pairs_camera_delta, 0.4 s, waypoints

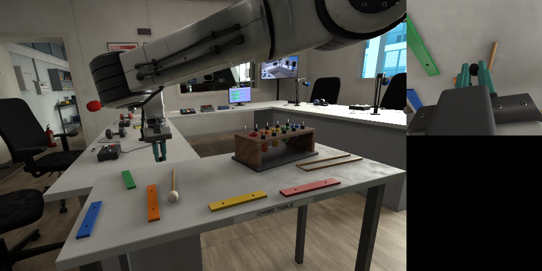R -165 85 758, 6 97 25, 90 -16 41, 17. Base. Camera 340, -6 -97 -25

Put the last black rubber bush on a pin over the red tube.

position x=+123 y=-83 z=+27 rotation rx=-0.2 ry=+0.1 rz=-0.3 grip=-17 | base forward=+0 left=+0 turn_left=+0.0
